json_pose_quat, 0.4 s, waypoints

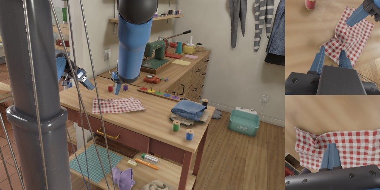R 505 128 881, -13 16 -98, 79 -57 -20, 0. L 410 246 918, 48 -46 -75, -40 -87 28, 36. Base. Camera -492 -530 1419, 82 40 -42, 46 -88 7
{"right": {"position": [0.505, 0.128, 0.881], "rotation": [0.101, -0.887, -0.450, 0.021], "gripper": 0.000}, "left": {"position": [0.410, 0.246, 0.918], "rotation": [0.200, 0.922, -0.155, 0.294], "gripper": 0.036}, "base": [0.000, 0.000, 0.000]}

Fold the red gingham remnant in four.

{"right": {"position": [0.555, 0.101, 0.893], "rotation": [0.057, -0.898, -0.435, -0.039]}, "left": {"position": [0.414, 0.254, 0.917], "rotation": [0.123, 0.967, 0.060, 0.214]}}
